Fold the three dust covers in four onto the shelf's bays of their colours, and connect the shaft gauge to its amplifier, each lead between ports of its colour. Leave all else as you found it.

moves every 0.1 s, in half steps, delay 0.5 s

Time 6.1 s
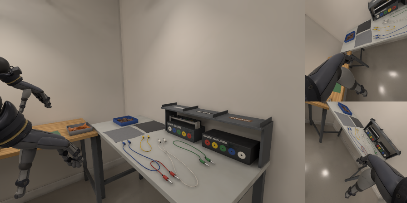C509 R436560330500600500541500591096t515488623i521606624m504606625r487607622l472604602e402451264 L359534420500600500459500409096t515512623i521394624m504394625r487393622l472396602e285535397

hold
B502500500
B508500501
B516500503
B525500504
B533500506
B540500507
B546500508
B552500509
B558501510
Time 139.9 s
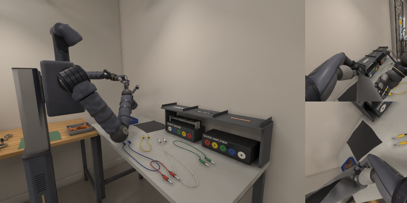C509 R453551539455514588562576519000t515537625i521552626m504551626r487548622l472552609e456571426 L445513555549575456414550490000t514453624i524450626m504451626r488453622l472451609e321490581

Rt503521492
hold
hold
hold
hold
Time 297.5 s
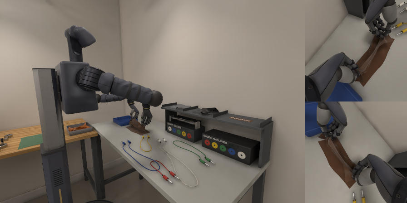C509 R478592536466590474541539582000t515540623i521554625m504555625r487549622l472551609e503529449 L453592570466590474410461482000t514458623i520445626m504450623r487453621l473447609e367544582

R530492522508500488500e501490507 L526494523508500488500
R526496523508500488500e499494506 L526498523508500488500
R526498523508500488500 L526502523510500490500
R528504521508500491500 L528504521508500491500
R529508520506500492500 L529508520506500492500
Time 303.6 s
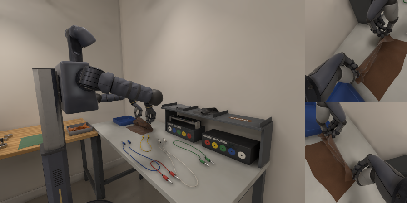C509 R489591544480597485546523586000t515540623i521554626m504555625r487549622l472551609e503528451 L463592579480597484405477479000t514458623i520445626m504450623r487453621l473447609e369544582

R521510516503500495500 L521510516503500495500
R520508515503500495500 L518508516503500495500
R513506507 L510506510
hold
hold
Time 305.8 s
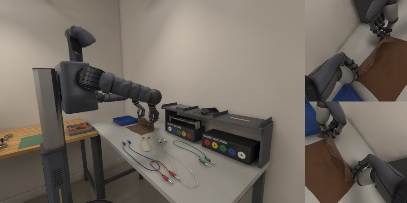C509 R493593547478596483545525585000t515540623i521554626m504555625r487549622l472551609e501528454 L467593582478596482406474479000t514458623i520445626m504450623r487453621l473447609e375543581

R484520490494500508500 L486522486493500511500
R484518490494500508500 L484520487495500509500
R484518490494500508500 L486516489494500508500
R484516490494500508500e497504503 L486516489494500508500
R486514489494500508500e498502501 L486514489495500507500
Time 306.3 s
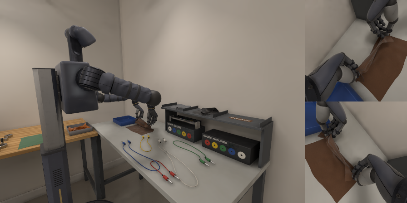C509 R488596543468592476542536583000t515540623i521554625m504555625r487549622l472551609e500531454 L462596578469592476408464482000t514458623i520445626m504450623r487453621l473447609e375544581

R488512492495500507500 L486514489495500507500
R487514490495500507500 L484512490495500507500
R487512490497500505500 L484510490495500507500
R488510489497500505500 L487508490497500505500
R490510490497500505500 L491510492497500505500
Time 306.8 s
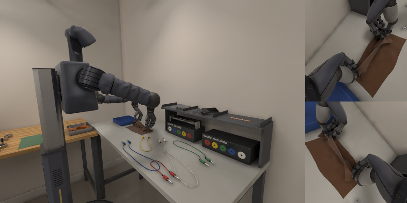C509 R484601540462588471539544581000t515540623i521554625m504555625r487549622l472551609e499533455 L458601575462588471412456484000t514458623i520445626m504450623r487453621l473447609e375546580

R491510492497500505500 L492510494497500505500
R493506495 L496506495
hold
L499500498
hold
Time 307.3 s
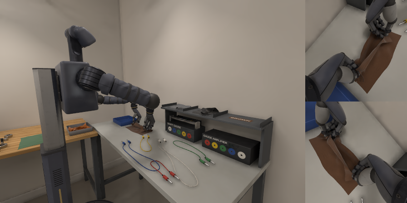C509 R480604537457584468537549579000t515540623i521554625m504555625r487549622l472551609e498535454 L454604572457584467414451486000t514458623i520445626m504450623r487453621l473447609e375547579

hold
hold
R503490500502500496500 L501490502502500496500
R503480500505502491500 L501480502506498492500
R503474500507502489500 L503476503510498490500
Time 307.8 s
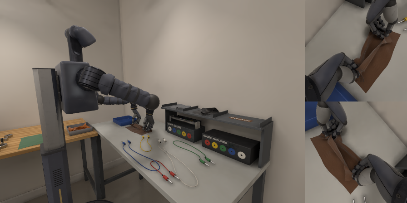C509 R479605536455583467536551578000t515540623i521554625m504555625r487549622l472551609e498536454 L453605571455583466415449486000t514458623i520445626m504450623r487453621l473447609e375547579

R503474500508502488500 L503476503510498490500
R505476503507502487500 L504476505510496490500
R507478505507504487500 L505476506511496488500
R509478505507504487500 L509478508511498488500
R512478506509504485500 L510478510511498488500
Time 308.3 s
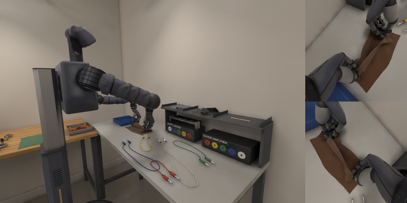C509 R480602537460586470539546580000t515540623i521554625m504555625r487549622l472551609e500534453 L454602572460586469413454484000t514458623i520445626m504450623r487453621l473447609e372547580

R515478509510504484500e509482495 L513478513511496486500
R516478510511504486500 L516478513511496486500
R517478515511504486500 L517480515511494486500
R520480515510504484500 L518480516514494486500
R521484516510504484500 L518484516514496486500
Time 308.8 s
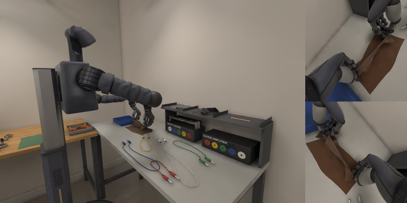C509 R483596538470593478547535581000t515540623i521554625m504555625r487549622l472551609e502531450 L456596574470593477409465477000t514458623i520445626m504450623r487453621l473447609e368545581

R523490515510506484500 L521488516513496484500
R522496518510506484500 L523496515513496484500
R522502518512506483500i499489496 L524502517513494484500
R524508519512506483500 L525506518511494486500
R524512519513504484500 L526508520511494486500
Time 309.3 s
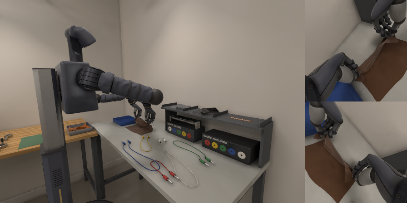C509 R488591542484598488554519582000t515540623i521554625m504555625r487549622l472551609e503528450 L462591578484598488407481470000t514458623i520445626m504450623r487453621l473447609e366545582

R524514519511504486500l500499500 L526512520513494484500
R524516517510506484500 L525516518513496484500e501510492
R522516518511506486500 L524518514510496487500e502510493
R524516519510504487500 L521516514510496487500
R523518515507504489500e492510509 L520518515508496488500
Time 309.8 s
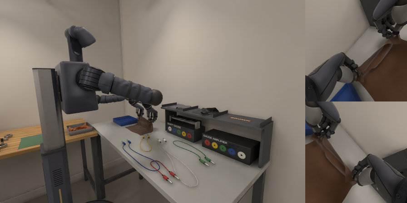C509 R495592548498600499560502580000t515540623i520554626m504555625r487549622l472551609e502530451 L469591583498600498407498464000t514458623i520445626m504450623r487453621l473447609e367547581

R520518515506502492500e492508509 L518518516505496491500
R517522512506502492500e491512505 L516522513504498492500
R516522510506502492500 L514524511506498492500
R513522510506502492500 L514526511506498492500
R513522510506502495500 L516524510505498493500
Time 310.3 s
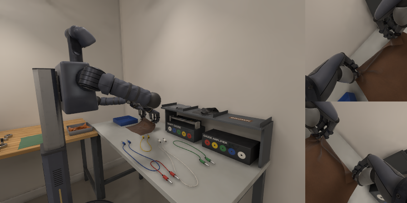C509 R502596553510599508562488577000t515540623i520554626m504555625r487549622l472550609e500533453 L476596588510599508409513461000t513458623i520445626m504450623r487453621l473447609e368550578

R513522510506502495500 L513522510505498493500
R512520508503502495500 L510520510503498495500
R505512503502502496500 L507512505
hold
R500500500 L500498500502500499500
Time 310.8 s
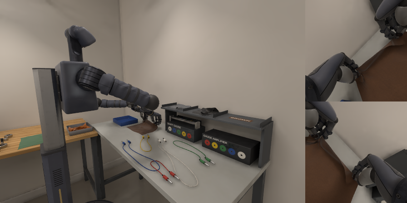C509 R506602556517598513563479575000t515540623i520554626m504555625r487549622l472550609e497537455 L480602592517598512411520460000t513458623i520445626m504450623r487453621l473447609e370554575

hold
hold
hold
R504498502i500489496 L503500503l500499500
R508498504t502508497i501495498m500500499r500505500l499506500 L504500505t503492497i500507497m500496501r500494501l499495501
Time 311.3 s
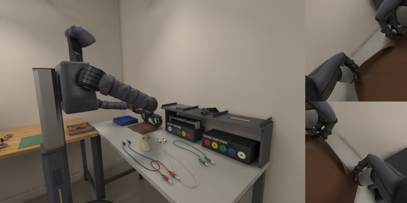C509 R508605558519597515563476574000t515540623i520554626m504555625r487549622l472550609e495539456 L482605593519597514412523459000t513458623i520445626m504450623r487453621l473447609e371556573

R509498505t501494500i501507499m500509500r500513500l498514501 L508500506t502507500i501494500m500488502r499486501l499487501
R509500505t500484501i500515500m500512500r500517500l500521500 L508500506t501518501i501486499m500483502r500479500l500488501
R508500504t500482502i500517500m500513500r500517500l501513500 L508498506t501520501i500485499m501487500r501485500l499487500
R505498503t499488501i500510500l501507499 L507498505t500513501m500491500r501491499l501492499
R503498503l501504499 Li500496500m500495500r500495500
Rt500499500 Ll501498500
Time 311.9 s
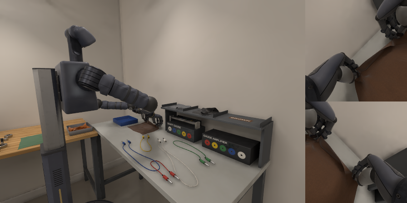C509 R509605558519597515563476574001t515540623i521555625m504558625r487554622l471556610e495539456 L483605594519597514412524459000t514458623i521444626m504445624r487447622l472441609e372555573

R500500500
Li500501500
hold
hold
hold
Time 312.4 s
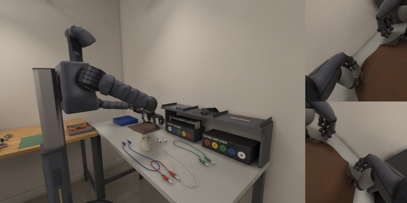C509 R510605559519597515563476574032t515523624i521570625m504571625r487571622l472572609e495539457 L484605595519597514412524459033t515477624i521429625m504430625r487430622l473428609e373555573

R500488497t500497500i500504500m500504500r500504500l500504500 L498488501498500501500t500503500i500496500m500497500r500497500l500497500
R502474496500500503500t500494500i500506500m500506500r500506500l500506500 L498474504t500506500i500494500m500494500r500494500l500494500
R505466496498500504500e516474497 L498466504498500504500t500505500
R502466496497500505500 L497466503497500505500
R498466494495500507500 L492466499495498507500
R491468489494502508500 L486464496494498508500
R484470480492502509500 L477466488492498509500
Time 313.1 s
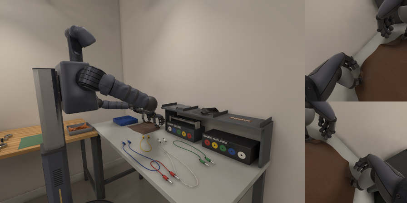C509 R510603559519597515563476574036t515522624i521573625m504573625r487573622l473575609e496538456 L484603595519597514412523459036t515479624i521428625m504428625r487427622l473425609e373554574

R477474472492502509500 L468472482492498509500
R474482472493502511500 L466482481492498509500
R473492473493502511500 L469492481492498509500
R473500476492502509500 L472500484493498511500
R475502476492502509500e506490495 L472504484493500511500
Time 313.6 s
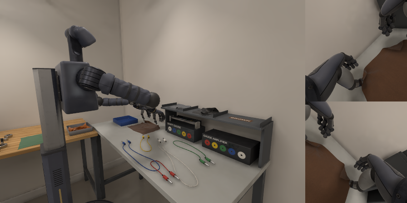C509 R509594557513599510565483574044t515517624i521576625m504577625r487577622l473579609e500532455 L482594595513599510411516457043t515482624i521424625m504424625r487423622l472421609e372550578

R478504479492502509500e505492493 L472506484492500509500
R482506481494500508500 L475506485494498508500
R488506489497500505500 L484504490
R496502495
hold
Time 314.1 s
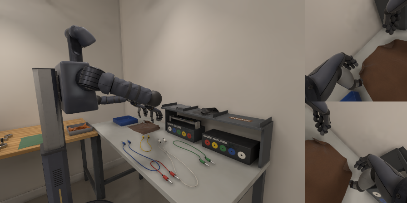C509 R502591549505600504567494574044t515517624i521576625m504577625r487577622l473579609e502530451 L473591590505600503411506455043t515482624i521424625m504424625r487423622l472421609e368548580

hold
R498508501t500499500i500501500m500501500r500501500l500501500 L497508497t500501500i500499500m500499500r500499500l500499500
R497516503 L495516494
R498522501 L494524492e494502499
R498524501 L493526495
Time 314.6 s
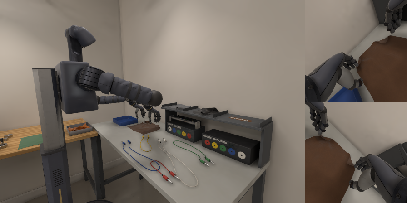C509 R499592546500600500568500573044t515517624i521576625m504577625r487577622l473579609e502530450 L468592587500600500411500454043t515482624i521424625m504424625r487423622l472421609e366548580

R497526500 L493528498
R496526501 L493528498
R498528501 L497528497
R498530501 L497528497
R498530501 L500528497
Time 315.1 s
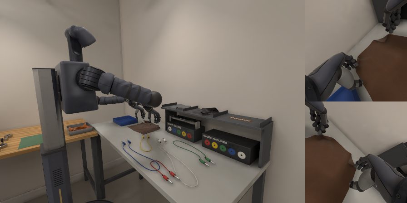C509 R499595546500600500568500573045t515517624i521577625m504577625r487577622l473579609e501532450 L468595586500600500411500454045t515483624i521423625m504423625r487422622l472421609e365549580

R499528498 L502526499
R499526498e495506504 L502524499
R498522501 L500522500
R498512501
R499508498 L497506500
